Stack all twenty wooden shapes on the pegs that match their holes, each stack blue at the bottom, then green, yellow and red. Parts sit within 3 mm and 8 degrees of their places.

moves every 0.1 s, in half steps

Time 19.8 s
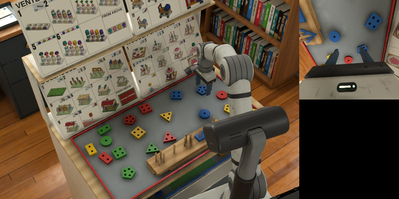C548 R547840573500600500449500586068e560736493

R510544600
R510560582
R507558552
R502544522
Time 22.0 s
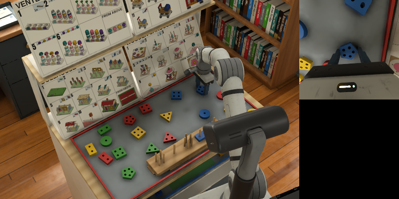C548 R548862591500600500451500587056e559756512

R498446488
R491424470500498500500
R487410446
R479418418500498500500
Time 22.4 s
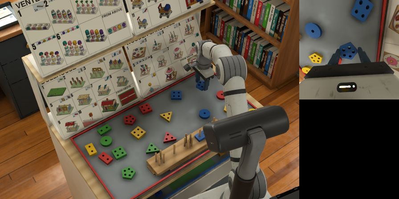C548 R546848585500600500450500587056e559746503

R472438400500496500500
R466462389498496500500
R464478385498496500500
R466492381498496500500
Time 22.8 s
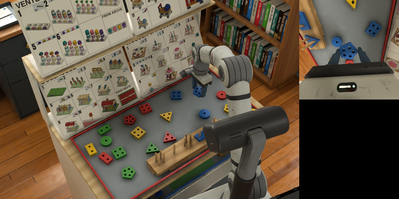C548 R540838562500600501448500585056e557730485

R468498379498496500500
R466500377498496500500
R464500379498496500500
R464502379
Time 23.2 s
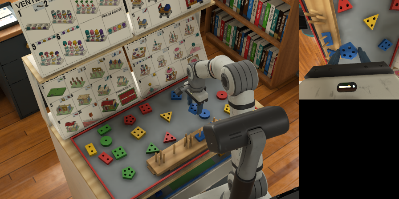C548 R533838536501600500445500584056e557721467

R466504381498496500500
R468506387
R470508397
R479512424
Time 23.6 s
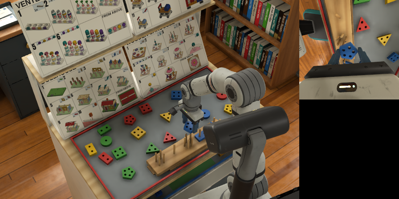C548 R526839512501600500444500583056e558716452

R487512456
R494508482
hold
hold
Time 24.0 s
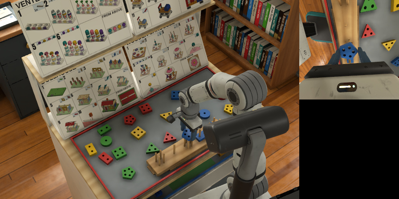C548 R525841506501600500444501583056e558716450

R500500500
R500502500
R500508498
R500514498
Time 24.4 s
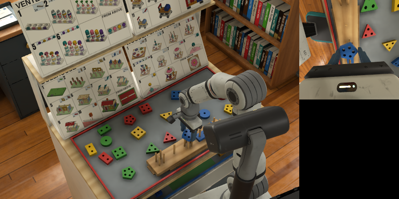C548 R525842505501600499444501583056e558716450

R500518500
R500522500
R500536500
R500548500502500502500
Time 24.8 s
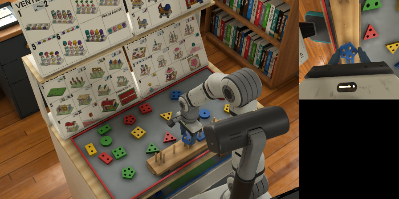C548 R525848506500600500444500583056e555717454

R500550502
R500546500500500500500
R500534498
R500522498
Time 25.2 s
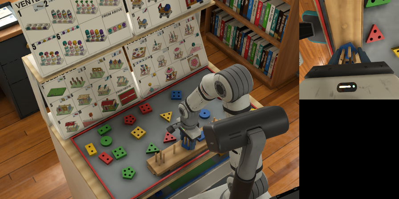C548 R525857505500600500444500583056e551720462

hold
R500502500
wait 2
R500500500500500500514
R500498500500500500510
